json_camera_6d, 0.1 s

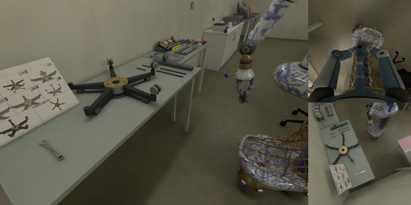R 512 -57 887, 17 86 47, 72 -44 53, 5, tips 0 -11 146, 12 6 146, -6 4 144. Base. Camera 1296, -3 -83 -56
{"arm": {"position": [0.512, -0.057, 0.887], "rotation": [-0.668, -0.249, 0.701, 0.724, -0.438, 0.534], "gripper": 0.005, "thumb": [0.000, -0.011, 0.146], "index": [0.012, 0.006, 0.146], "middle": [-0.006, 0.004, 0.144]}, "base": [0.000, 0.000, 0.000]}

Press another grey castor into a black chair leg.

{"arm": {"position": [0.495, -0.067, 0.863], "rotation": [-0.769, -0.219, 0.600, 0.623, -0.468, 0.627], "gripper": 0.000, "thumb": [0.001, -0.001, 0.141], "index": [-0.001, -0.007, 0.136], "middle": [-0.005, 0.003, 0.143]}, "base": [0.000, 0.000, 0.000]}
